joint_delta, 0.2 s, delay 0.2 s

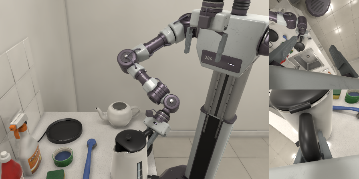R joints 61 30 -108 112 -1 -83 -72, 543 -90 114, 79 -4 -61, -5 -100 0, 24. L joints 153 9 -114 110 -53 54 -163, 377 10 513, 0 0 -100, 0 100 0, 104. Torso joints 940. Camera 1037 280 740, -66 -57 -49, -67 74 5

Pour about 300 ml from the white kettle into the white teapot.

R498500504499499499498476
